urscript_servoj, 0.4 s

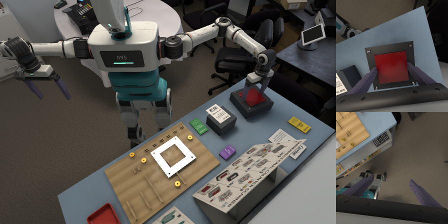R joints 124 68 -89 119 -62 112 -124, 329 -304 306, 0 0 -100, -1 -100 0, 128. L joints 89 129 -95 94 -90 84 -9, 103 684 86, 1 0 -100, -45 90 0, 109. Torso joints 397. Base. Camera 905 325 930, -62 -11 -78, -8 99 -7
servoj([2.1639, 1.1920, -1.5554, 2.0739, -1.0856, 1.9482, -2.1562]) # right
rq_move(0) # right
servoj([1.5537, 2.2585, -1.6520, 1.6391, -1.5621, 1.4663, -0.1585]) # left
rq_move(38) # left
set_torso([0.397])
set_base([0.000, 0.000, 0.0000])

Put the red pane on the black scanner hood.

servoj([1.5545, 2.2578, -1.6642, 1.6383, -1.5639, 1.4546, -0.1592]) # left
rq_move(61) # left
set_base([0.000, 0.000, 0.0001])
